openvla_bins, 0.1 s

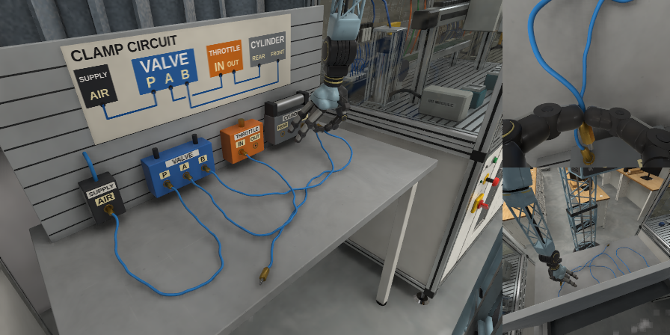R 255 -132 1082, -1 77 64, -96 17 -23, 0, tips 0 -15 159, 30 110 168, 0 8 162, -30 110 168. Base. Camera 555, -6 -86 -51

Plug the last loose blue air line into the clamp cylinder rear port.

117 133 128 126 117 119 1 128 128 128 128 129 127 128 128 128 128 129 127 128 128 128
